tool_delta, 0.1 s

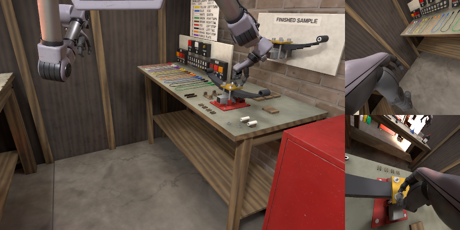R 359 370 1213, 0 100 -1, -99 0 11, 3, tips 14 33 124, 22 59 125, 5 43 70, -11 40 62, -27 38 56. L -450 210 1208, 0 100 0, 0 0 -100, 38, tips 15 -10 115, 24 -82 117, 5 -43 74, -11 -40 66, -27 -38 59. Base. Camera 1353, 0 41 91, 100 1 0

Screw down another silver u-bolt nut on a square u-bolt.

R499499500501501508497t502512496i499489496m500500497r500500497l500500498 L500500500500500500499t500500500i500500500m500500500r500500500l500500500 B500500500
